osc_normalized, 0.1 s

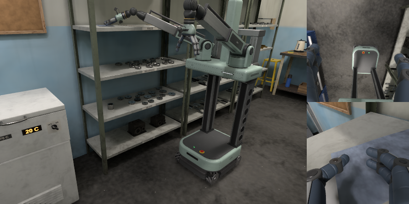R 741 -678 1386, 74 -56 -38, -62 -78 -5, 29, tips 0 -24 145, 12 22 147, -12 22 147. L 683 170 1261, 0 0 -100, 0 -100 0, 126, tips 0 75 145, 12 -74 147, -12 -74 147. Camera 1621 976 1442, -60 -70 -38, -77 64 2

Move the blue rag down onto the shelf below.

[0.000, 0.000, -0.006, 0.000, 0.000, 0.000, 0.54, 0.000, 0.000, 0.000, 0.000, 0.000, 0.000, 0.000, 0.000, 0.000, 0.000, 0.000, 0.000, 0.000, 0.000, 0.000, -1.00, 0.000, 0.000, 0.000, 0.000, 0.000, 0.000, 0.000, 0.000, 0.000]
